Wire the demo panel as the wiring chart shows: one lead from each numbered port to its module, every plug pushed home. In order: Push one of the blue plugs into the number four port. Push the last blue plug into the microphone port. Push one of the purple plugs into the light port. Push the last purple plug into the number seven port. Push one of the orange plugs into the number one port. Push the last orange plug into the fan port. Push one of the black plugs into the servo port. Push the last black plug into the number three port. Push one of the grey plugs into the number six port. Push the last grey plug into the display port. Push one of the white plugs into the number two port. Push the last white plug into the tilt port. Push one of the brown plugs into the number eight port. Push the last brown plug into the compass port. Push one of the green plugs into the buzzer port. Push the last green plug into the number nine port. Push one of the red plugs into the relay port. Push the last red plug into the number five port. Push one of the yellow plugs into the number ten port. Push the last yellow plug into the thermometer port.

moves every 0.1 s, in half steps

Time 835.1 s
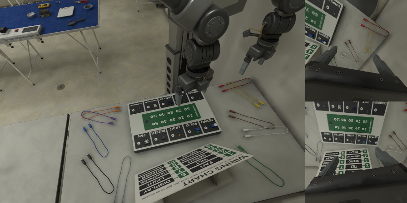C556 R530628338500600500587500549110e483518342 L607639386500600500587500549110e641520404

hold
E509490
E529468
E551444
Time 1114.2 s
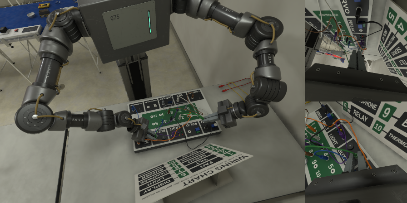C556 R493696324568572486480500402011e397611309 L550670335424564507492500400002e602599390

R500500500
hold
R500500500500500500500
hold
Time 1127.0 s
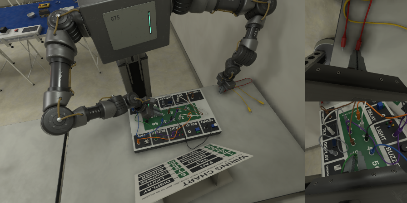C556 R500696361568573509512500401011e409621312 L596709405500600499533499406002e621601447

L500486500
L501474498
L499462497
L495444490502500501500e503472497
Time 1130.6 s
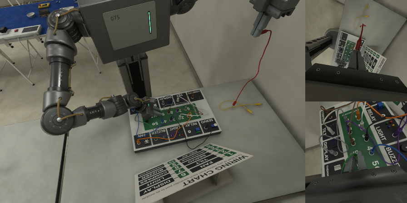C556 R500696361568573509512500401011e409621312 L580583368500600501534500406002e588513430

hold
hold
hold
hold
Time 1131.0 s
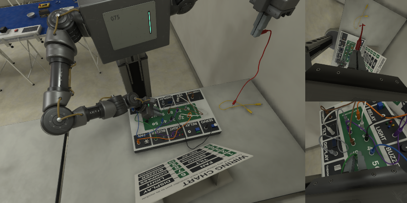C556 R500696361568573509512500401011e409621312 L580583368500600501534500406002e588513430

hold
hold
hold
hold
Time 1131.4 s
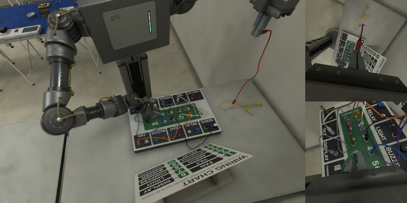C556 R500696361568573509512500401011e409621312 L580583368500600501534500406002e588513430

hold
hold
hold
hold
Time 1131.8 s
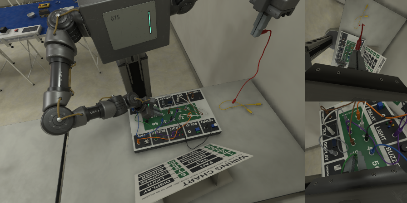C556 R500696361568573509512500401011e409621312 L580583368500600501534500406002e588513430

hold
hold
hold
hold
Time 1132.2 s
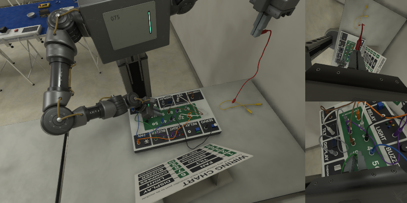C556 R500696361568573509512500401011e409621312 L580583368500600501534500406002e588513430

hold
hold
hold
hold
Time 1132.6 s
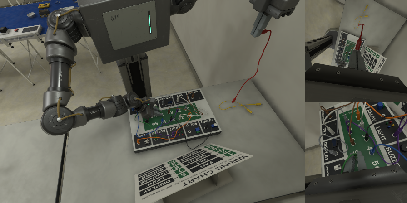C556 R500696361568573509512500401011e409621312 L580583368500600501534500406002e588513430

hold
hold
hold
hold
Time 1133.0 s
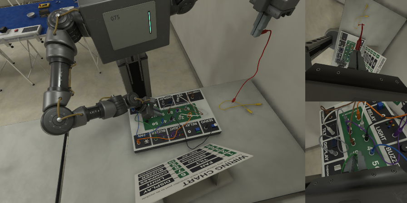C556 R500696361568573509512500401011e409621312 L580583368500600501534500406002e588513430

hold
hold
hold
hold
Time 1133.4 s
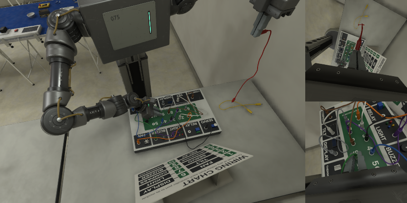C556 R500696361568573509512500401011e409621312 L580583368500600501534500406002e588513430

hold
hold
hold
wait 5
R500502500500500500516
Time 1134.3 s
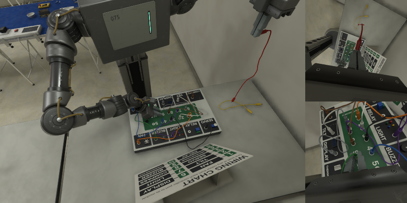C556 R500696361568573509512500401011e409621312 L580583368500600501534500406002e588513430

hold
hold
hold
hold
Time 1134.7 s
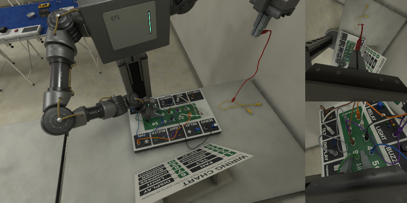C556 R500696361568573509512500401027e409622312 L580583368500600501534500406002e588513430

hold
R498496499 L500498496501500498500
R492492499 L501494487502500490500
R482480497499500504500 L505490472497500480500
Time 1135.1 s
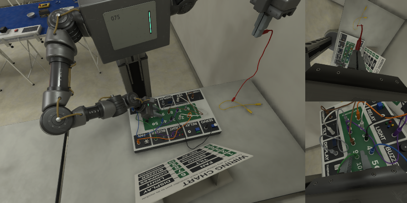C556 R499695360567573509512500401027e408621312 L581583366505600501534499406002e586512429

R467462496498500510500e509440478 L507484455491500469500
R459440495500500517500 L511478444475500465500
R450420496501500524500 L513474439455504467500
R455404495503504525500 L514476443445506481500
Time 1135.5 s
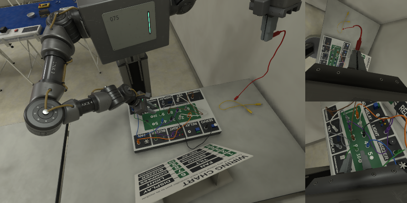C556 R490681359558581509512502401027e412603306 L582578354527594479529471409002e582509427

R465392495509508516500e528340487 L513480456448506497500
R495396492519514501500 L509498471464510505500e560542538
R527406485533516483500 L502520484480518501500e554544521
R561426476544518470500 L495550490496528494500
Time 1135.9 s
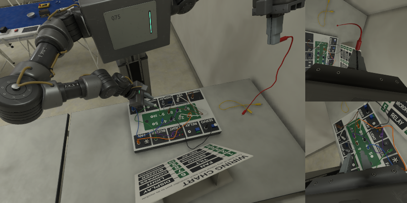C556 R492660357562577516502518402027e410580305 L585580349524587457521452415002e592516434

R590446468551516464500 L490578492504540489500e549552491
R613464464555514463500 L490606498510550487500e557568479
R626478463557510469500 L495624502510556485500e553570475
R632490465560506474500 L492632503508556484500
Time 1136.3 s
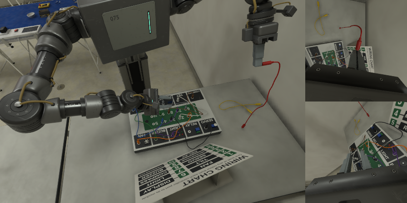C556 R515654350579550535502555417027e404593305 L582603348517588455483458411002e603528430

R627498466558502478500 L483632504508554486500e543580465
R616508468555500481500 L473630504506552485500e539586460
R603520472549498485500 L471630504506550485500e531584459
R585532480539496489500 L473628504504550484500e521578457
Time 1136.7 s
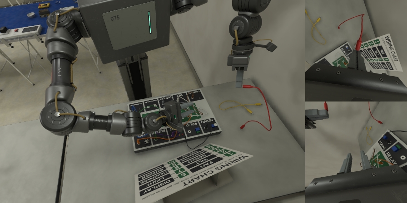C556 R538656344583525550511581442027e419612309 L577630349510589454447466422002e610545422

R566540485529496492500 L474626505504552484500e523590462
R546538492519498495500 L473616504504554484500e523596468
R525532497510500497500 L468598505503556482500
R511520500 L463576503501560481500
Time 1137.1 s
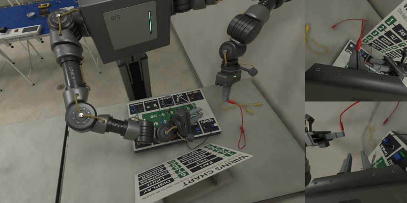C556 R547663342582516554514587453027e430623316 L571653350503589454417476449002e614563414

L457558505504566480500
L457542505504566480500
R498500499502500501500 L457538505502568479500
L462534504499564480500e495520481
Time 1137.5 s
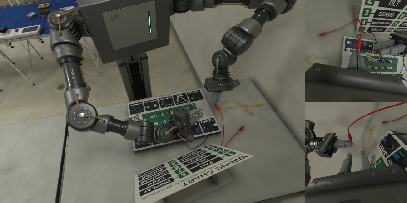C556 R547664342583515554514587453027e430624316 L562663350495590457401491494002e614572409

R500500500500500500500 L464530503500558483500e496518483
L471522502501546487500e494516483
L480516503499532491500e497514490
L489510502500518496500e497506492
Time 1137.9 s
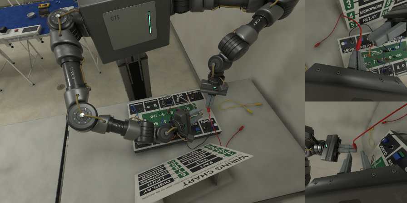C556 R547664342583515554514587453027e430624316 L557667351490591459403500524002e613575406

L495504502499508497500
hold
L500498500500500500500
L500498500
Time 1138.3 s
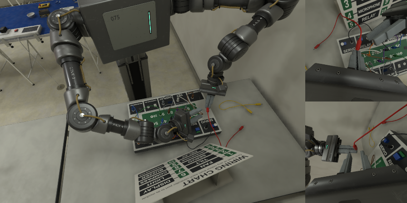C556 R547664342583515554514587453027e430624316 L557667351490591459403501526002e613575405

hold
R502500501
R508500501
R519500505
R532500510497500501500
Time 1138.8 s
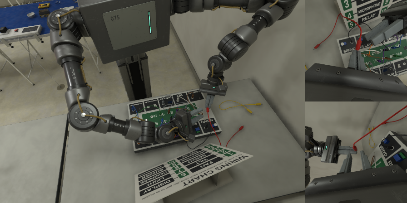C556 R548664342583515554514587453027e432624317 L557667351490591459403501526002e613575405

R542500514
R536498512
R525500508
R512500502
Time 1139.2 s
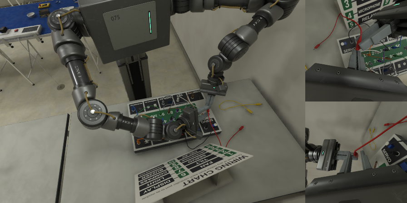C556 R556664345582517554514587452027e439624319 L557667351490591459403500526002e613575405

R504500501498500499500
R499498502
R499498502500500500473
hold
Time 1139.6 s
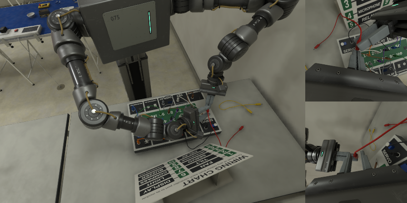C556 R556664345582517554514586452027e440624319 L557667351490591459403500526002e613575405

R500500500
hold
hold
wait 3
L500500500500500500520
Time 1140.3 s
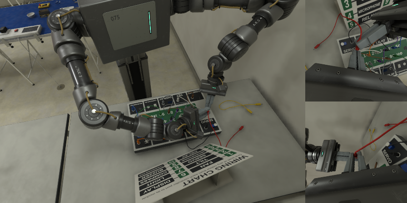C556 R556664345582516554514587452011e440624320 L557668351490591459403500526002e613575405

hold
hold
hold
hold
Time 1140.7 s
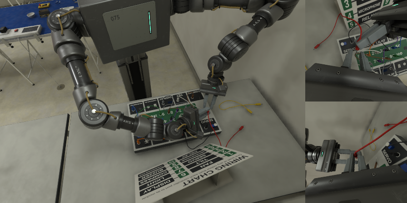C556 R556664345582517554514587452011e440624320 L557668351490591459403500526022e613575405

hold
L499496502
L500490504
L510484508502504501500
L527480508504508500500
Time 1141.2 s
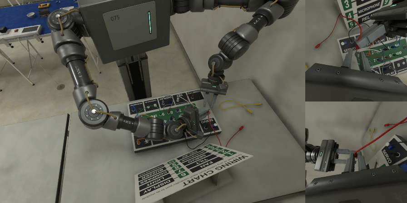C556 R556664345582517554514587452011e440624320 L557666352489591460404500527022e613574407

L552484505510514495500
L577494500517522494500
L597514493521530491500
L613536486523536490500
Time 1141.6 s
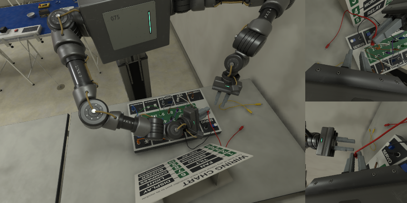C556 R556664345582517554514586452011e440624320 L573665352488595472409501541022e616572414

L619554482524536488500e495524479
L617566481523536485500
L610576483521534485500e478542442
L602582482517532483500e475548439
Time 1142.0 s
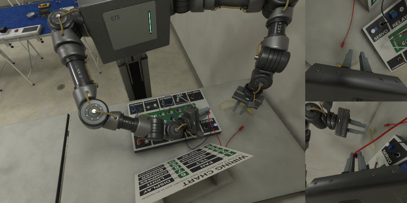C556 R556664345582517554514586452011e440624319 L597678348491599491422499563022e614578407

Re500500500 L587582487515526484500e471552442
L569572488510520487500e476554452
L549558491505514491500e480552473
L529542496502508494500e488536482
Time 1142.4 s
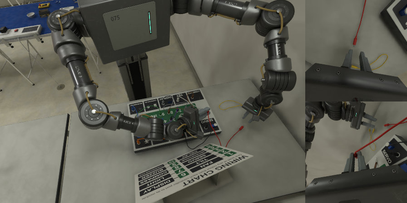C556 R556664345582517554514587452011e440624319 L612693346498600500433499574022e608589397

L513524499e493516491
Le499508497
hold
hold
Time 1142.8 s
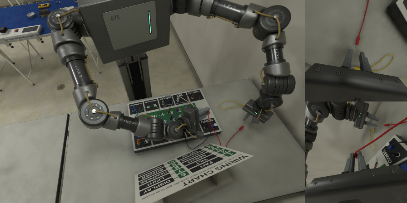C556 R556664345582517554514587452011e440624320 L614696346500600500434500575022e608591396

hold
L500512500
L502528501501500498500
L502542501501498498500
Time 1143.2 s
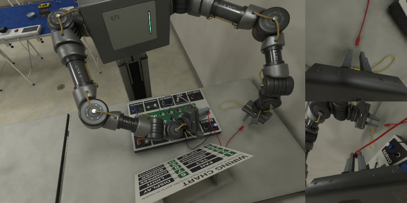C556 R556664345582517554514586452011e440624320 L614699346500600500434500575022e607593395

L502546501
L500540500
L499530502
L499518502
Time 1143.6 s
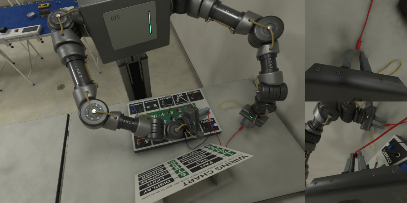C556 R556664345582517554514587452011e440624320 L614708346500600500433500575022e605599393

L500510500
hold
hold
L500500500500500500478
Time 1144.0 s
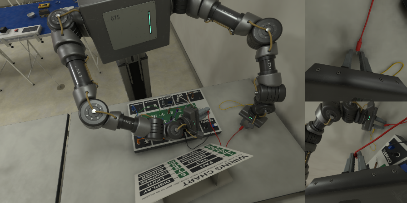C556 R556664345582517554514587452011e440624320 L614709346500600500433500575022e604600393

hold
hold
hold
hold
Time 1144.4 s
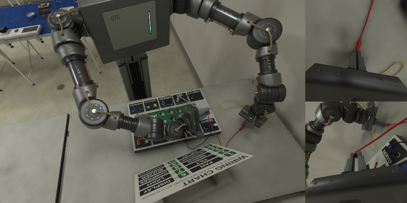C556 R556664345582517554514587452011e440624320 L614709346500600500433500575002e604600393

hold
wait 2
L499492502
L497482501498500499500
L490466505497500503500
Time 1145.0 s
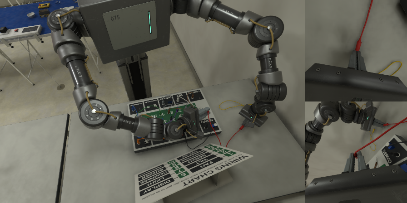C556 R556664345582517554514587452011e440624320 L614707346500600499433501575002e605599394

R498500499498502499500 L479452511495502507500
R492500499491504501500 L460436521492502510500
R484500496482508502500 L444424528488504515500
R472502494467514502500 L433418534484504519500
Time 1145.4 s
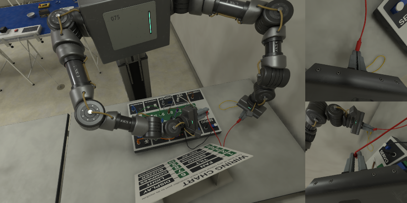C556 R554664344585522549511582443011e437622318 L605693350493599492435501576002e613590405

R461504491455518504500 L423416537482504523500
R449504487445522509500 L415422542482506525500
R442506484436522516500 L410434544478506528500
R436512482433518523500 L404448548476506534500e524500604
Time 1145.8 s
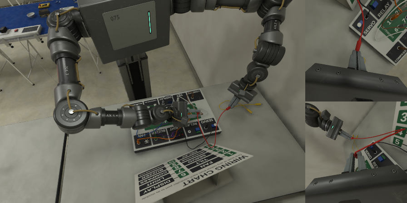C556 R543666341587544521495551414011e427612311 L587677359475594478437501578002e620585425

R436516482435516530500e504420480 L399460551473506537500e516512603
R437522484441512535500e523420490 L393472555471506540500e514522602
R438528482449508538500e537428497 L390478556471506542500
R446536483464504533500e539450504 L401482551472506539500
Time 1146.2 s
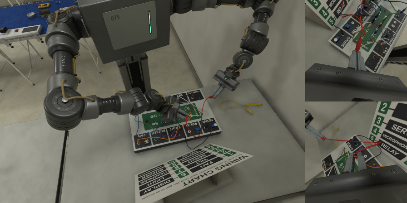C556 R530670338574566493481511402011e430597308 L565672370450578463441501581002e623588445

R459538484475504527500 L415484542477504532500
R472536489485502518500 L437488529484502524500
R485528494 L460492519490502515500
R493516497499500504500 L479498509495502509500
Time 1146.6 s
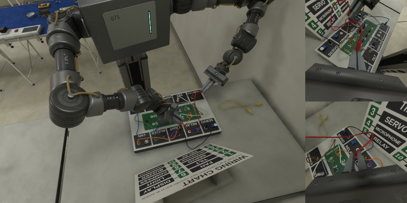C556 R525677336567573486480500402011e434594309 L554669376439565456442501582002e622592455

hold
hold
hold
hold
hold
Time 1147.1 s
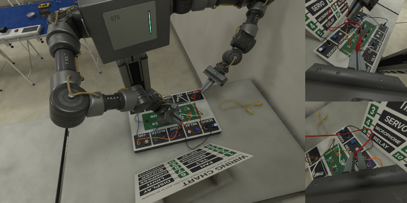C556 R525677336567573486480499402011e435594309 L553669376438565456442500582002e622593455

hold
hold
hold
R516504498
R535506492
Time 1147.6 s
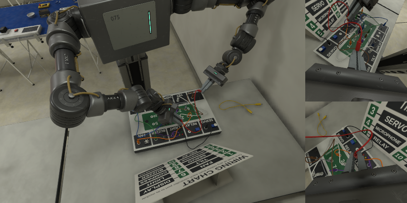C556 R526677336567573486480499402011e435594309 L553669376438565456442500582002e622593455

R554510489
R561518487
R547532490
R526544495501500498500
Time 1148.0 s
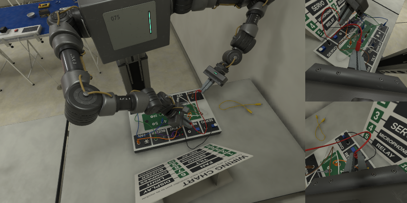C556 R537682334566573486480500402011e443598313 L553670376438565456442500582002e622593455

R507552498
R500550500e506538511
R499540502e505526508
R500530500
